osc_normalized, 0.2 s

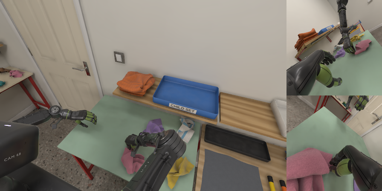R 469 -49 18, 1 3 -100, 19 98 3, 2, tips 15 33 125, 22 50 126, 3 50 126, -13 47 121, -28 50 109. L 453 234 158, 21 -45 -87, -36 79 -50, 60, tips 15 -9 124, 21 -84 125, 4 -84 125, -12 -85 121, -27 -87 109. Base. Camera 65 -306 923, 69 28 -67, 38 -92 0

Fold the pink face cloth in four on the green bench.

[0.003, 0.002, 0.033, 0.000, 0.000, 0.000, 1.00, 0.008, 0.073, -0.018, -0.003, -0.015, -0.005, 0.005, 0.012, -0.009, 0.000, 0.000, 0.000, 0.000, 0.000, 0.000, 0.000, 0.000, 0.000, 0.000, 0.000, 0.000, -0.25, 0.000, 0.000, 0.000, 0.000, 0.000, 0.000, 0.000, 0.000, 0.000, 0.000, 0.000, 0.000, 0.000, 0.000, 0.000, 0.000, 0.000, 0.000]
